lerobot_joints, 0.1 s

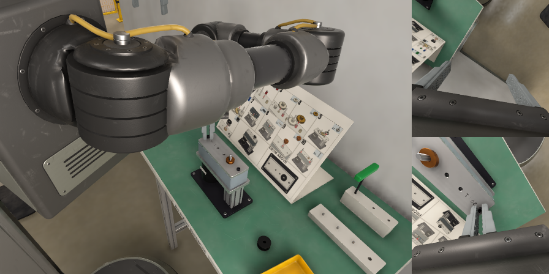R joints 79 21 -97 114 -85 -14 145, 422 -138 995, 0 -1 -100, -62 79 -1, 9. L joints 117 18 -110 81 -84 27 150, 582 188 1256, 0 0 -100, 0 100 0, 110. Torso joints 897. Base. Camera -92 -473 1554, 61 41 -68, 55 -83 0
{"right_j1.pos": 79.0, "right_j2.pos": 20.8, "right_j3.pos": -97.0, "right_j4.pos": 113.7, "right_j5.pos": -84.8, "right_j6.pos": -13.8, "right_j7.pos": 144.8, "right_grip.pos": 8, "left_j1.pos": 117.3, "left_j2.pos": 18.2, "left_j3.pos": -109.8, "left_j4.pos": 81.3, "left_j5.pos": -83.7, "left_j6.pos": 27.1, "left_j7.pos": 150.0, "left_grip.pos": 100, "t1.pos": 897.4, "forward.pos": 0.0, "left.pos": 0.0, "turn_left.pos": 0.0}

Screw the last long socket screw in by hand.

{"right_j1.pos": 78.9, "right_j2.pos": 21.0, "right_j3.pos": -96.9, "right_j4.pos": 114.1, "right_j5.pos": -84.8, "right_j6.pos": -14.3, "right_j7.pos": 148.0, "right_grip.pos": 7, "left_j1.pos": 117.3, "left_j2.pos": 18.2, "left_j3.pos": -109.8, "left_j4.pos": 81.2, "left_j5.pos": -83.7, "left_j6.pos": 27.2, "left_j7.pos": 150.0, "left_grip.pos": 100, "t1.pos": 897.4, "forward.pos": 0.0, "left.pos": 0.0, "turn_left.pos": 0.0}
